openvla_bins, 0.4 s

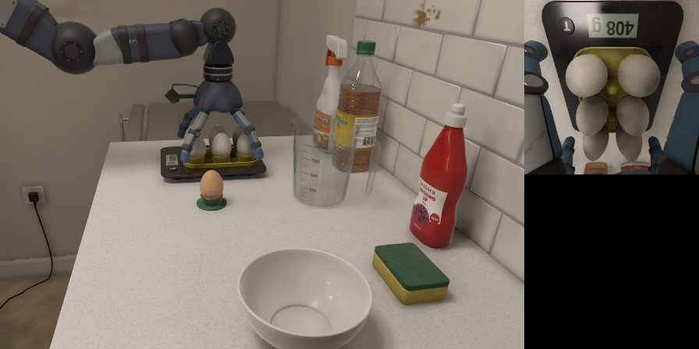R -96 -59 932, -4 91 41, 53 -33 78, 150, tips 0 -106 133, 106 0 134, 0 106 134, -106 0 134. Base. Camera 1281, 4 -91 -41

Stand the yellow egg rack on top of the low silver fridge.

127 134 132 128 128 128 255 128 133 131 121 128 132 128 121 132 135 128 132 128 128 128
